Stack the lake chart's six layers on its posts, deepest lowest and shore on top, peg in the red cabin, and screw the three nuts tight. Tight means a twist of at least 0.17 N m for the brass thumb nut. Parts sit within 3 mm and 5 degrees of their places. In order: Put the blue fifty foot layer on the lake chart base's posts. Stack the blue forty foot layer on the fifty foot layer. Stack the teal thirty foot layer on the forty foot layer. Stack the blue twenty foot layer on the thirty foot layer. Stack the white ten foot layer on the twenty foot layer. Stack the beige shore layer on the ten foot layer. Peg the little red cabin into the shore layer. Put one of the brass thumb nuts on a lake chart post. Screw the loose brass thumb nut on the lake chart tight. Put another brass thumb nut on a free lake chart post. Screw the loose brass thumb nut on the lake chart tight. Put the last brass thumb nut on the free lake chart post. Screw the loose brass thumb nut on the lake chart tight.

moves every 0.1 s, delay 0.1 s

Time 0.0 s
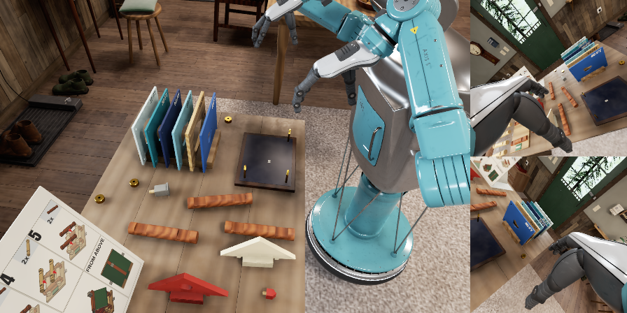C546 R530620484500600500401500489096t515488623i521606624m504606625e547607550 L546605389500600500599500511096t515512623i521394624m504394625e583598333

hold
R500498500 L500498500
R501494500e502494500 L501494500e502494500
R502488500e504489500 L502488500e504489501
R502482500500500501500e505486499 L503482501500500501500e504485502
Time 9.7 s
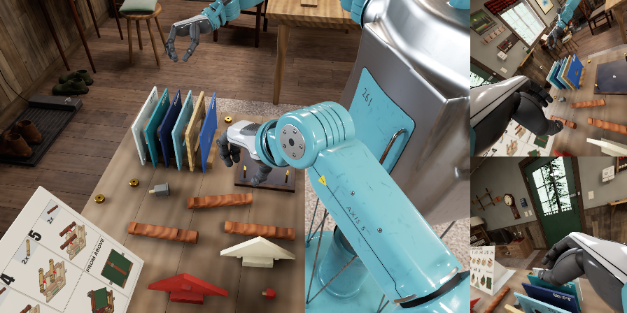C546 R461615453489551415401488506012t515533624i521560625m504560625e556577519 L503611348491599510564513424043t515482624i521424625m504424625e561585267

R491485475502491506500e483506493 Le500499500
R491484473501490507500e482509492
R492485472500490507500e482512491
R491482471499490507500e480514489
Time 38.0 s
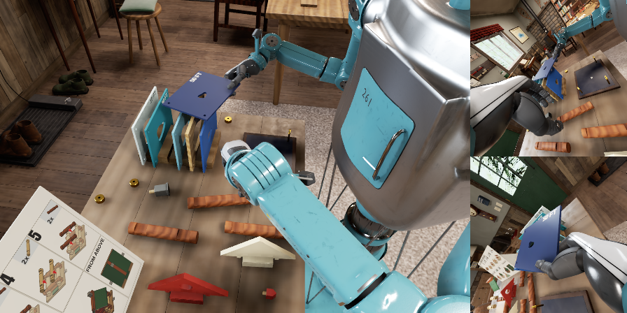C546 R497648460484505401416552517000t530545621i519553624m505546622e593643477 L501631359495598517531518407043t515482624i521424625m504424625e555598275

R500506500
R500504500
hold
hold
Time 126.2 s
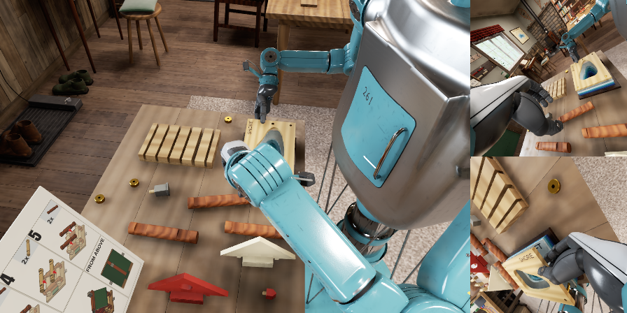C546 R522669449500503400487599503002t518537624i521555625m503553623e598635488 L500631358495598517531518407043t515482624i521424625m504424625e557614283

hold
R500500500506501500500
R500500499512502501500e505498501
R500500499515502501500
R500500499515502500500
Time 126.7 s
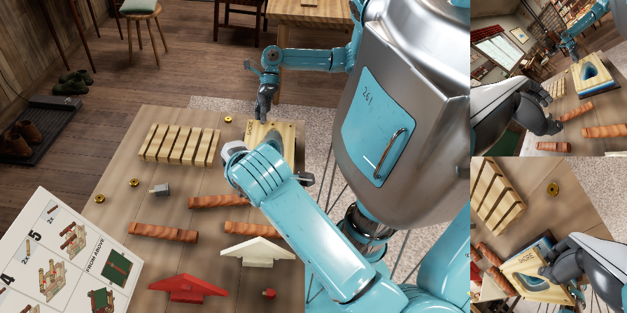C546 R522670449498517402487598517002t519537624i521555625m503553623e600635488 L500631358495598517531518407043t515482624i521424625m504424625e557614283

R501500500515502500500
R501500499515502500500
R500500499516502500500
R500500498516502500500
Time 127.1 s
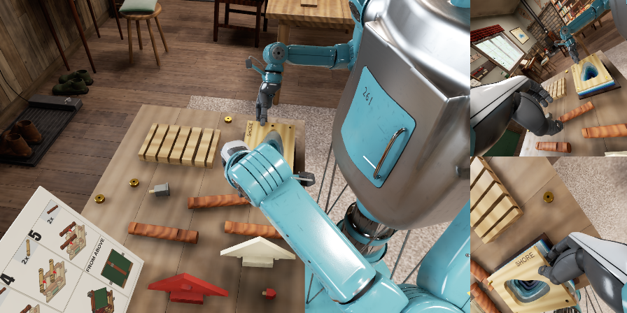C546 R522671449495540408488591540002t519539623i521557626m503555624e601633490 L500631358495598517531518407043t515482624i521424625m504424625e557614283

R500500498514502500500
R500499498512502500500
R500499499508501500500
hold
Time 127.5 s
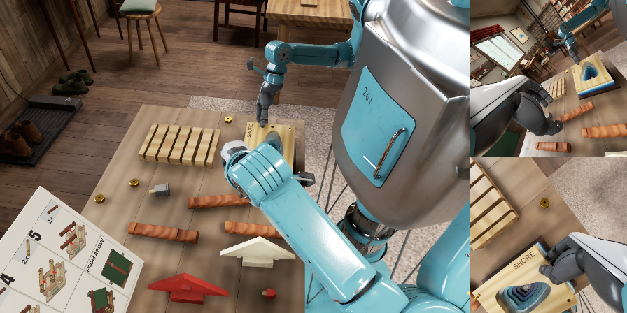C546 R522671448493555417488583555002t519541622i521558626m503557625e599632491 L500631358495598517531518407043t515482624i521424625m504424625e557614283

hold
Rt502524488i498479491m501490495
R500501502t501508497i499492498m500497499
R501501506t500499500i501500500m500501500
R502500511t501499500i505501500
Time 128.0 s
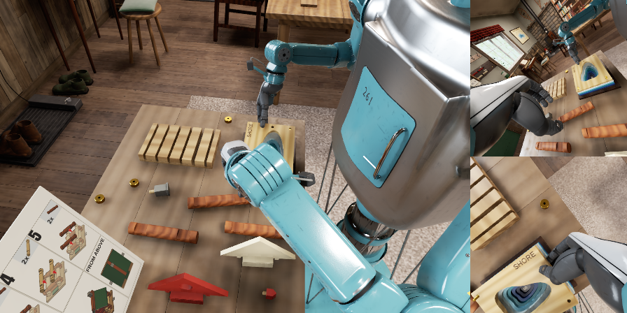C546 R522671449493554416488583555003t518540622i518559626m502557625e600632492 L500631358495598517531518407043t515482624i521424625m504424625e557614283

R502498516t500499499i502501499m500502499
R502496518501500500500i501501499
R503489521t500499500i500502500m500502500
R504480525t498497502i500501500m501501501
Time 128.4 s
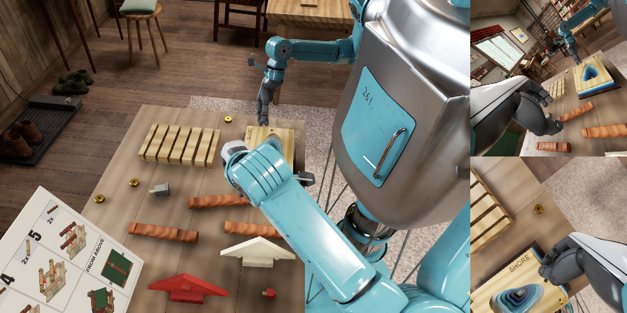C546 R523670456493555417489582556007t519538622i521561626m502559625e602629494 L500631359495598517531518407043t515482624i521424625m504424625e557614283

R505470525t497496502
R506464522m502500501
R505466517t498498501i500499500m501500500
R504473511
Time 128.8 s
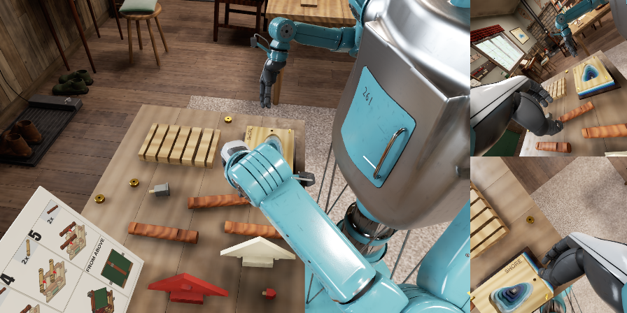C546 R525657466493556417489582556011t517535624i521561626m504560626e603624499 L500631358495598517531518407043t515482624i521424625m504424625e557614283

R502485506t499499501
hold
R500500500
hold
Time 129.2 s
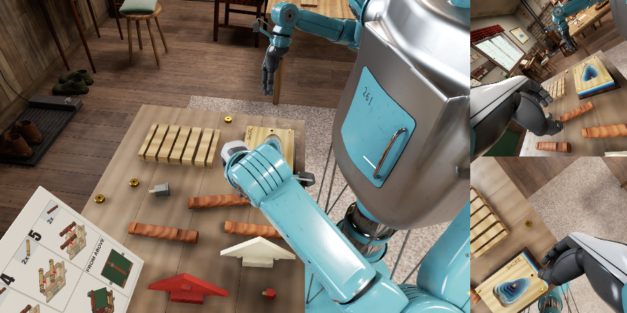C546 R526651468493556417489582556012t516533625i521560626m504560625e603623500 L500631358495598517531518407043t515482624i521424625m504424625e557614283

hold
Lt500501500i500498500m500501500
Lt500507501i499491501m500509497
Lt500518501i497480501m501525479
Lt500525499i495475499m502531459
Lt500524498i495481498m501522459
Li498488497m500506472
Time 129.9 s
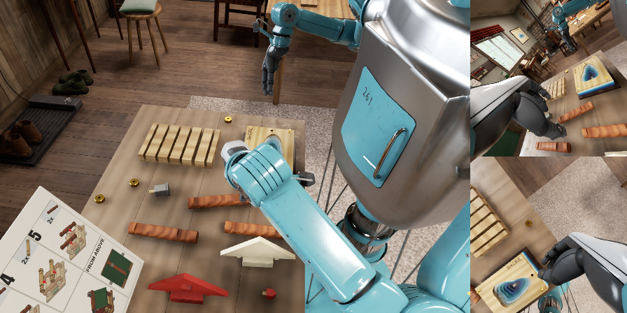C546 R526651468493555417489582556012t516533625i521560626m504560625e603623500 L500631358495598517531518407059t515501625i518402626m505453596e557614283

Li498495498m501501487
Li499498499m501500493
Lm501501496
L501501500t500494502i500503501
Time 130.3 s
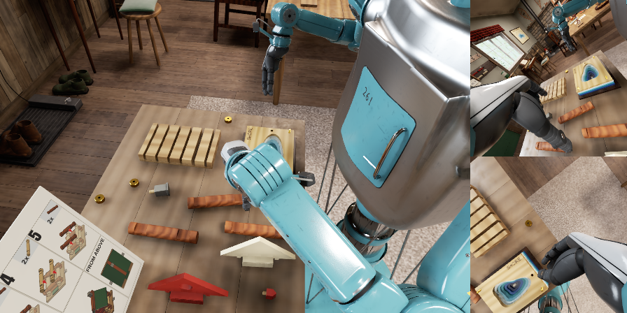C546 R526651468493555417489582556012t516533625i521560626m504560625e603623500 L500631358495598517531518407071t515512623i515397625m506456575e557614283

L506508492498503503500t500488502i500508501
L513518482496507507500t500484501i500512500
L520528472494510511500i500509500
L525535466493513515500t500491499
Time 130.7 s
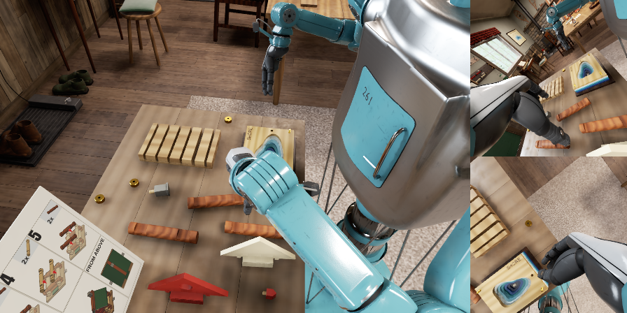C546 R526651468493555417489582556012t516533625i521560626m504560625e603623500 L504636353489598514523516404052t515499625i515408627m506456574e566615277

L528537461492515517500t500490500i500506499
L530535458492515518500t500487500i500510500
L532532456493516519500t500487500i500511500
L532529455495517520500i500511500
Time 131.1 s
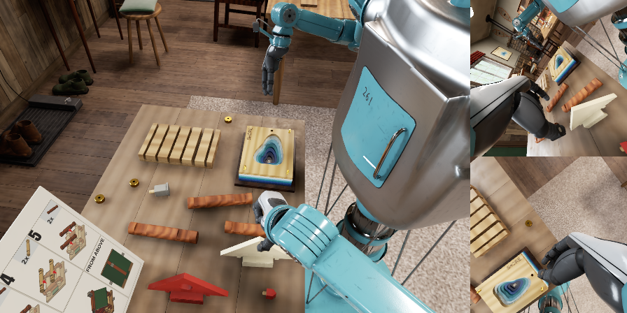C546 R526651468493555417489582556012t516533625i521560626m504560625e603623500 L515651336465593509498509400035t515487625i515417626m506456574e589613265

L527530461496515518500i500507499
L521533470497511514500t500503500i500501500
L512532481498507509500t500499500i500502500
L506528490499504504500t501489498i501514498m500500498
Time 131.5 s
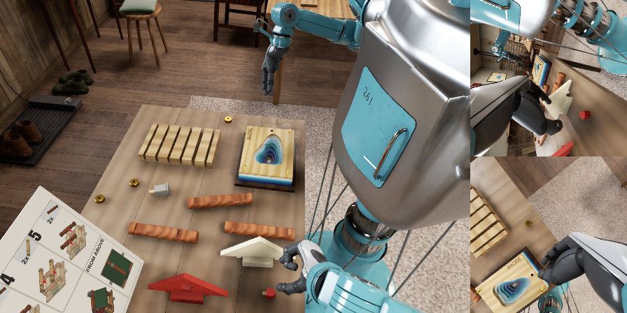C546 R526651468493555417489582556012t516533625i521560626m504560625e603623500 L525666320445583513477501403028t515483624i515424625m506456574e604606260

L502518497t500499500i500501500m499500500
Lt500501500i500499500m500500501
Lt499505501m500500501
hold
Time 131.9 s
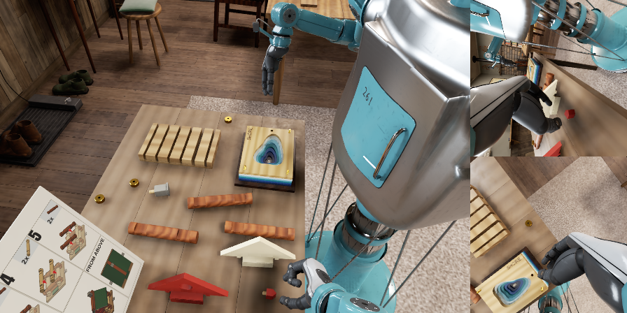C546 R526651468493555417489582556012t516533625i521560626m504560625e603623500 L526670319445582514476500403023t515480624i515427625m506456574e605608261

hold
hold
L500500500500500501500
hold
L500500500500500500500
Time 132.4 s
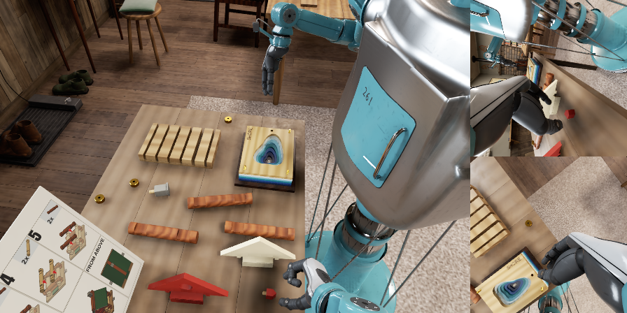C546 R526651468493555417489582556012t516533625i521560626m504560625e603623500 L526670319444582514476500403025t515481625i515426625m506456574e605608261

hold
L500501500t500497500i500501500
L498507503500498500500i500502500
L495515507500495500500t501488498i501511498m500500498
L493520508500493500500t500498500i500503500m500501500
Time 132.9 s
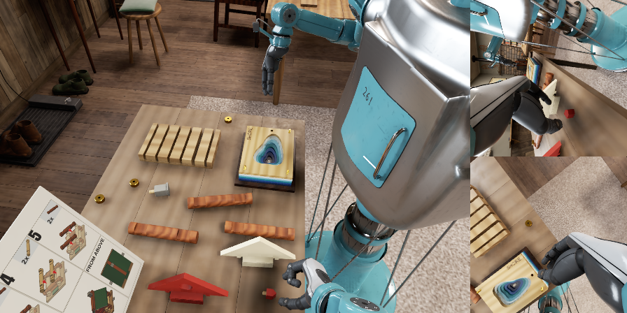C546 R526651468493555417489582556012t516533625i521560626m504560625e603623500 L525672320444582513478500402022t515478625i516427625m506456574e604610262

L493520507500494500500t500492499i500506499m500500499
L493517505500496500500t499503501i499497501m500500501
L493515503
L493514502
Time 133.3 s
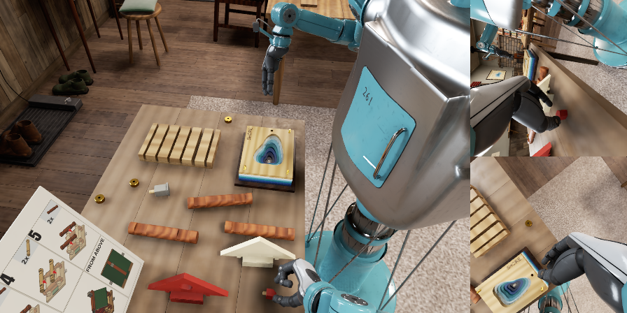C546 R526651468493555417489582556012t516533625i521560626m504560625e603623500 L522681323443582509486500401014t515473624i516432625m506457573e603617266

L493513501t500502500
L495509501
hold
hold
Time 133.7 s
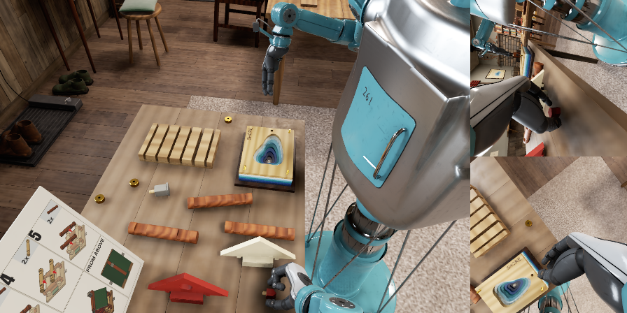C546 R526651468493555417489582556012t516533625i521560626m504560625e603623500 L520685323443582509485500401018t515476624i515430625m506456574e601620268

hold
Lt501495500i500504500
Li500505500
Lt500495500
Lt500496500i500505500
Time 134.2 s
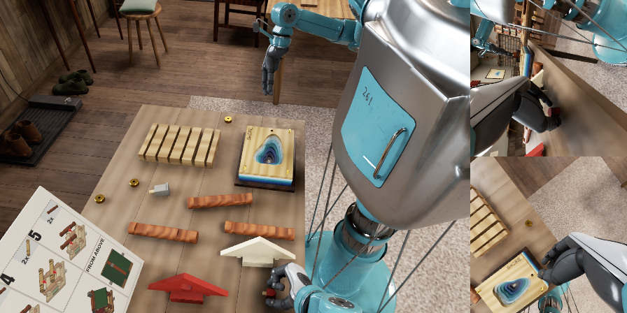C546 R526651468493555417489582556012t516533625i521560626m504560625e603623500 L520685323443582508485500401012t515472624i515433625m506456574e601620268

Lt500496500i500505500
Lt500496500i500505500
Lt500496500i501505500
Lt500496500i501505500
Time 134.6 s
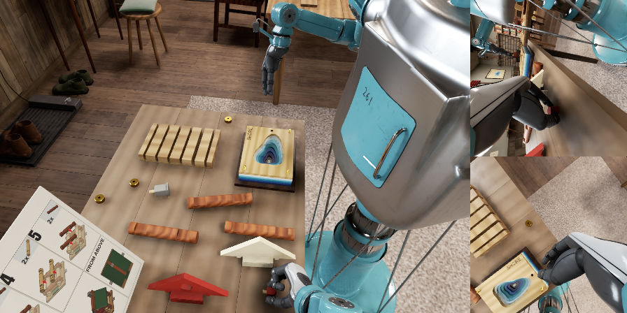C546 R526651468493555417489582556012t516533625i521560626m504560625e603623500 L520685323443582508486500401006t515468624i515438626m506456574e601620268

Lt500498499i500503499
Lt500494498i500506498m500500498
Lt501492497i501507497m500500497
hold
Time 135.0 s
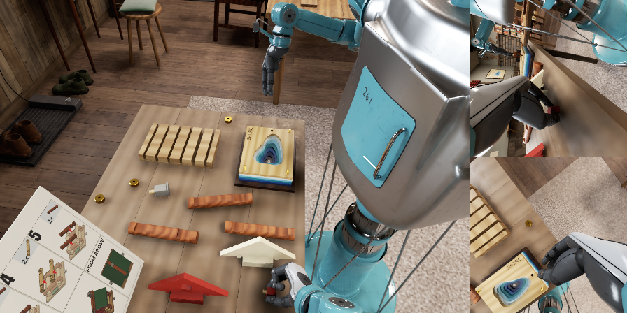C546 R526651468493555417489582556012t516533625i521560626m504560625e603623500 L520685323443582508486500401004t515467624i516440625m506456573e601620268

Li501508498m500500497
L500495500m500500497
L500484500m500500497
L499471500
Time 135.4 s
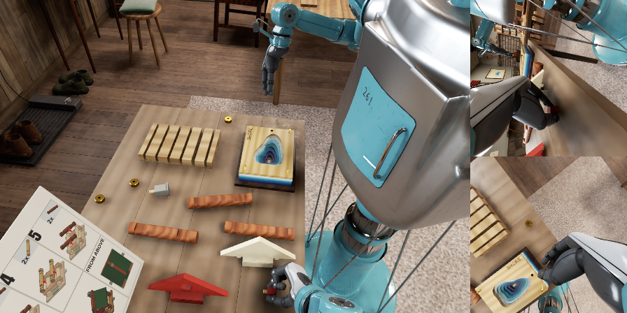C546 R526651468493555417489582556012t516533625i521560626m504560625e603623500 L520682323443582508486500401004t516467624i516440626m507456569e601618267

L500460500m500500497
L500455500
L500454500
L500459501m500500497
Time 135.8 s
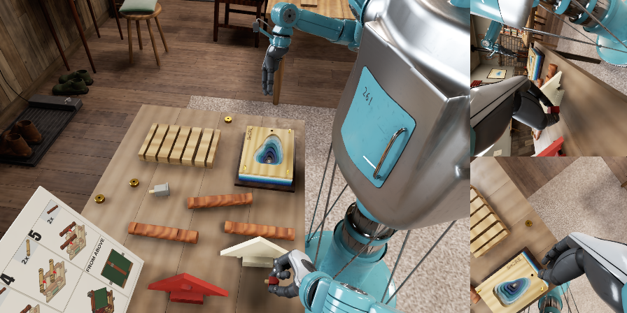C546 R526651468493555417489582556012t516533625i521560626m504560625e603623500 L520664323443582508486500401004t516467624i516440626m507456566e602609262

L500468501
L500478500
L499489500m500499498
hold
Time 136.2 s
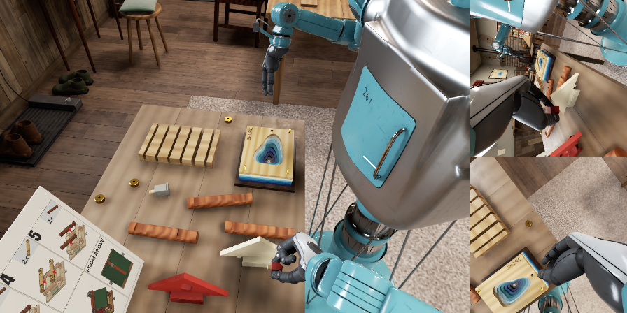C546 R526651468493555417489582556012t516533625i521560626m504560625e603623500 L520654323443582508486500401004t516467624i516440626m507456564e601605260

hold
hold
B500500498
B500500490
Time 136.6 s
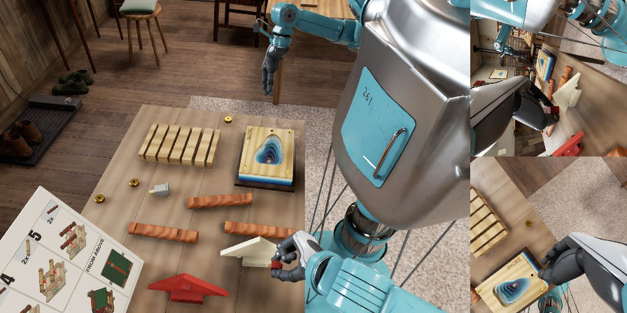C546 R526651468493555417489582556012t516533625i521560626m504560625e603623500 L519653323443582509485500401004t516467624i516440626m507455563e601605260

B500500478
B500500465
B500500453
B500500443
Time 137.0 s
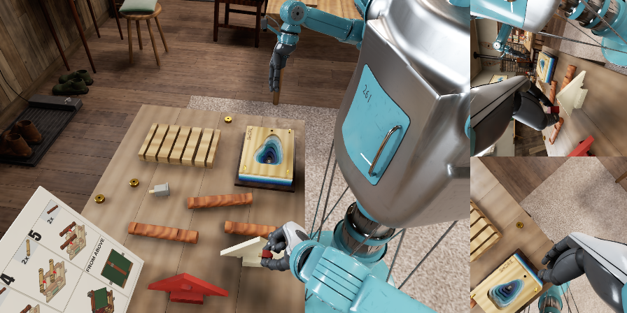C546 R535651476485555418495582557012t516533625i521560626m504560625e615623500 L513654332445582514475500403004t516467624i516440626m507455563e587605261

B501500436
B501500431
B500501428
B500501427
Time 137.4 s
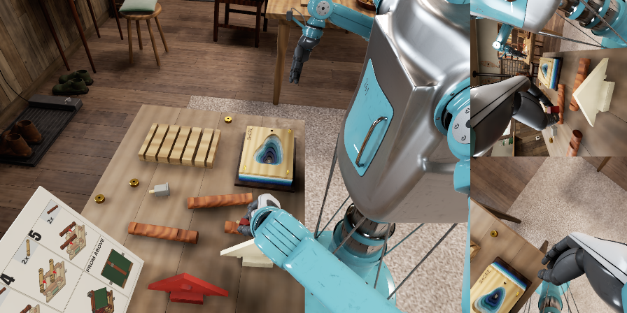C546 R554651488468555423507582557012t516533625i521560626m504560625e637623495 L502654353449582526455500411004t516467624i516440626m507455563e560605267

B501500429
B501500434
L500500500 B500500441
B500500449
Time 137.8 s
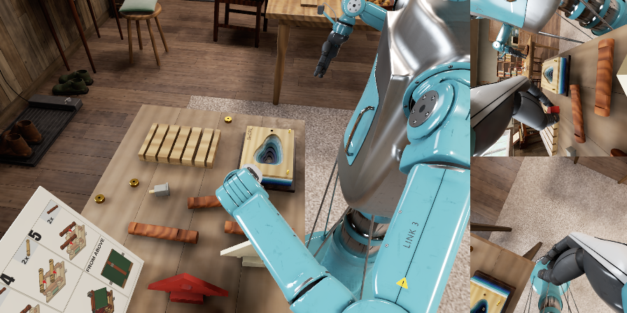C546 R575651497452555432518582554012t516533625i521560626m504560625e658623486 L497654375455582536438500422004t516467624i516440626m507455563e535605279

B500500459
B500500471
B500500485
hold
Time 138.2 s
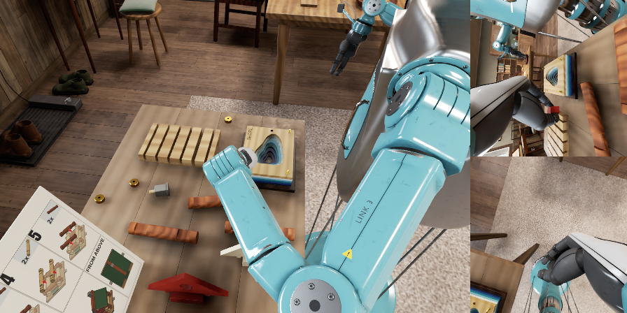C546 R586651499446555437523582552012t516533625i521560626m504560625e667623480 L496654385459582540430500428004t516467624i516440626m507455563e525605286

hold
hold
hold
hold
R492500505503492499500 L503500507497498496500
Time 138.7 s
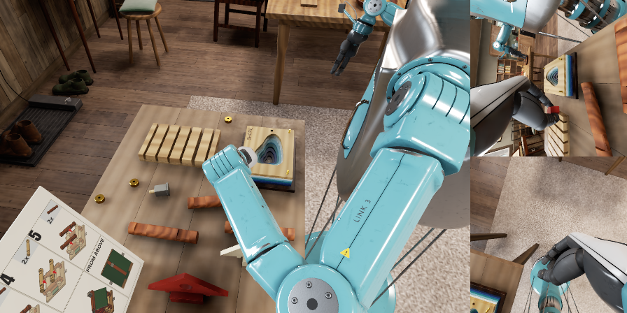C546 R585651499446555436523582552012t516533625i521560626m504560625e667623480 L496654385459582540431500428004t516467624i516440626m507455563e525605285

R482499511507483497500 L506500515494496492500
R472499516511474496500 L508500522491495489500
R465499517514468496500 L510501526489493486500
R462499514517464498500 L512501531487492483500
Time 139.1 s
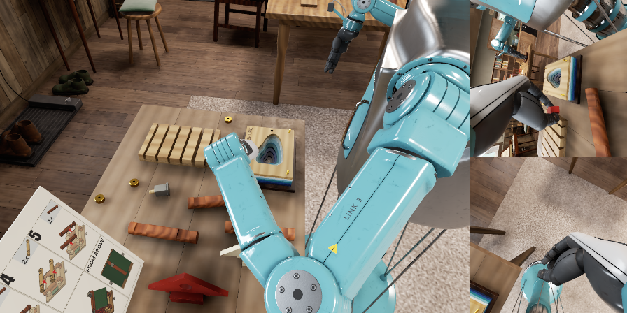C546 R575652504474568431505572569012t516533625i521560626m504560625e656616500 L500654393470592526437501423004t516467624i516440626m507455563e519613296

R461499509518463500500 L514500535486491481500
R462499504518462502500 L515500537486490479500
R464499499518462504500e464494518 L515500538487490478500
R465499494517462507500 L516499537488490478500
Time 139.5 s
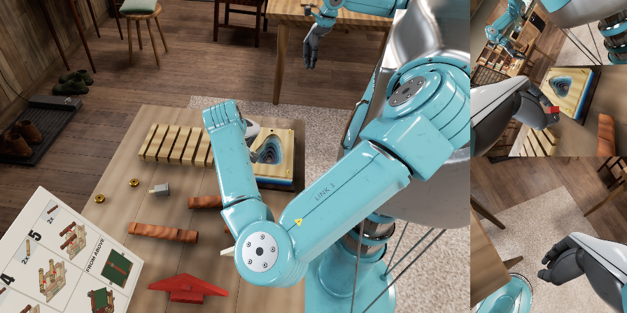C546 R563652507506583444468555577012t516533625i521560626m504560625e639607515 L506655405494600506447502415004t516467624i516440626m507455563e511620319

R467500490516461509500 L515499537488490478500
R471500489514461511500 L515500537489490477500
R475500489512461513500 L515501537490490476500
R480500488510462515500 L515503536491490476500
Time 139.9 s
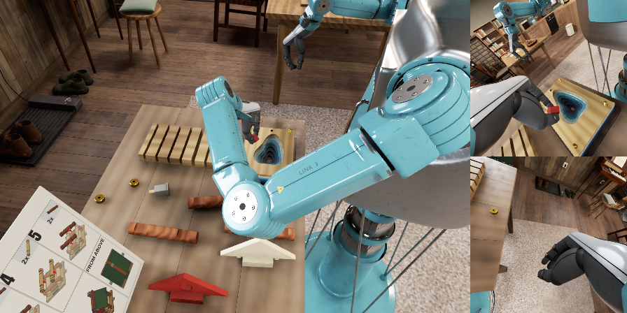C546 R549652505519595476418528550012t516533625i521560626m504560625e632609516 L516655423533594488462501407004t516467624i516440626m507455563e509623340

R484500487508462517500 L515504535492490476500
R489501485506461518500 L514507534493490477500
R492501483504461518500 L513510533494490478500
R497501477501462518500 L512513529495491480500
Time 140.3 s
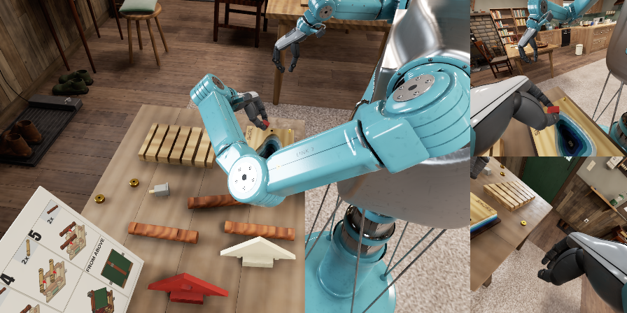C546 R543653500505600493400506504012t516533625i521560626m504560625e637606516 L522656436562577484474501403004t516467624i516440626m507455563e513625357

R502501472499462518500 L511516524497493483500
R507501469497465517500 L508520518498494488500
R509501470495470514500 L505521512498496492500
R507500475495477511500 L503519506499498495500
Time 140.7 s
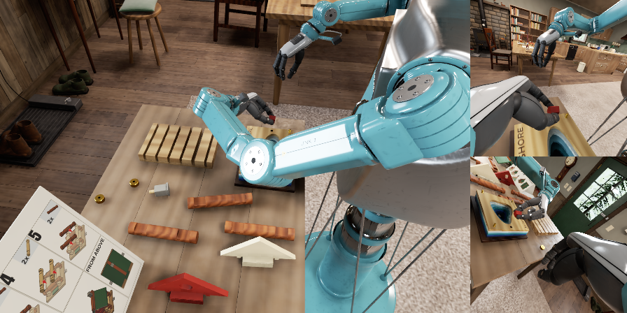C546 R544653488485598490414482452012t516533625i521560626m504560625e641602517 L527663445579560488484500401004t516467624i516440626m507455563e518626368

R505500482496484508500 L502516503500499498500
R503500490498492504500 L501510501
hold
R500500499500499500500
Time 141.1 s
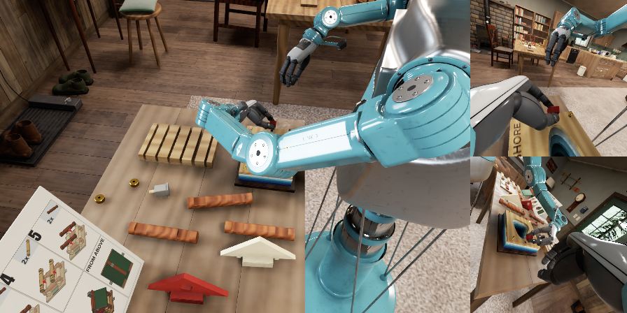C546 R546653482478596482427472438012t516533625i521560626m504560625e642604515 L528668447581557488486500401004t516467624i516440626m507455563e520626370

hold
hold
hold
hold
L499504499500499499500
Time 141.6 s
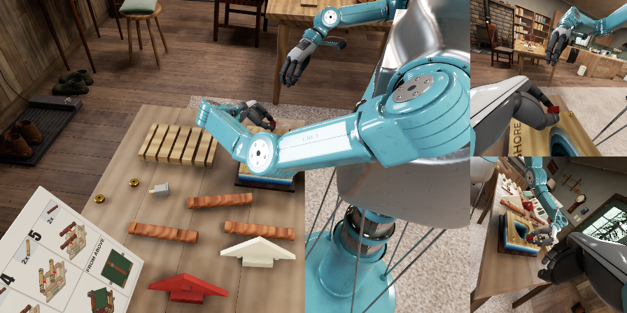C546 R546653482479596482427472437012t516533625i521560626m504560625e641605515 L528668447581557488486500401004t516467624i516440626m507455563e520626370

L499507499501498499500
L499507499
L499506500
Lt500493499i501509497
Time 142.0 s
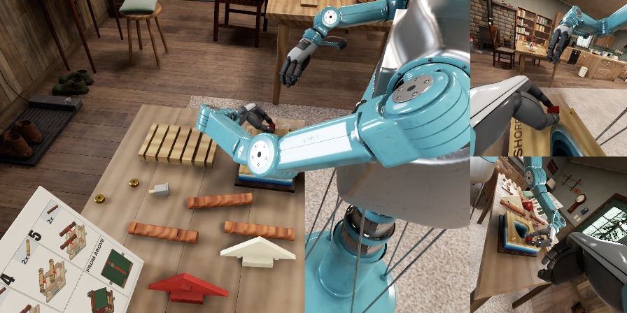C546 R546653482479596482427472437012t516533625i521560626m504560625e641605515 L528671446582556490487501401004t516467624i516440626m507455563e520626371

L500502500
hold
hold
hold
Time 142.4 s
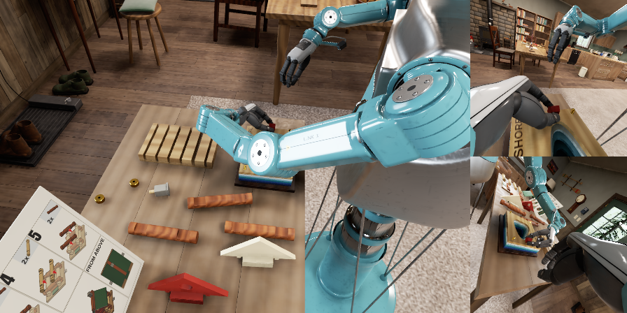C546 R546653482479596482427472437012t516533625i521560626m504560625e641605515 L528671447582556490487501401004t516467625i516441625m507455563e520626371

hold
hold
L500498499
L500495499
L500495500
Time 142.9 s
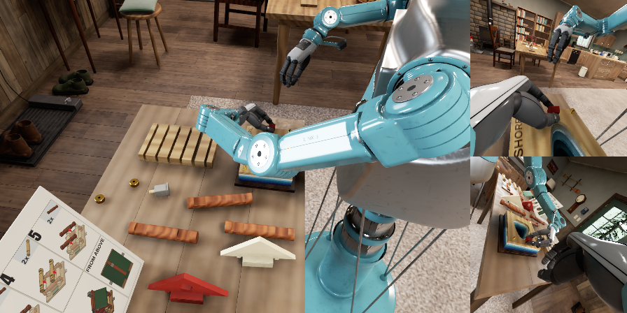C546 R545653482479596482427472437012t516533625i521560626m504560625e641605515 L528670446582557490487501401005t515468625i516441625m507455563e520626370

hold
hold
hold
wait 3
L501502501500500499500
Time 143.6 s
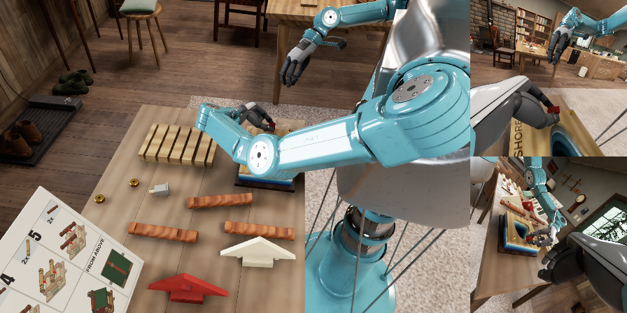C546 R546653482479596482427472437012t516533625i521560626m504560625e641605515 L528670446582557490487501401005t515468625i516441625m507455563e520626370

L502504501e498497504
L501504501501501499500e497496503
L500504500e498497503
L500503500500500500500e499499501
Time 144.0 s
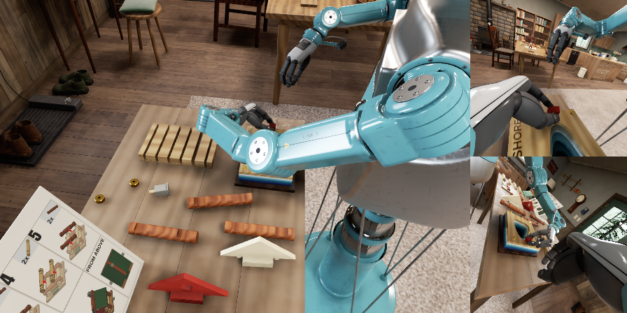C546 R545653482479596482427472437012t516533625i521560626m504560625e641605515 L528671447583555490486502401005t515468625i516441625m507455563e519625371

Le500499500
hold
hold
hold
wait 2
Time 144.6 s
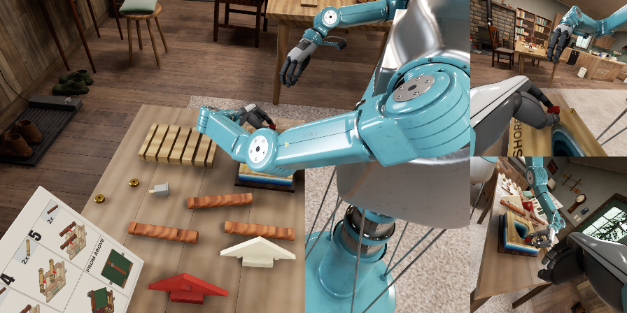C546 R546653482479596482427472437012t516533625i521560626m504560625e641605515 L528671447582556490487502401005t515468625i516441625m507455563e519625371

L500502500
L500504500
L500503500
hold
hold
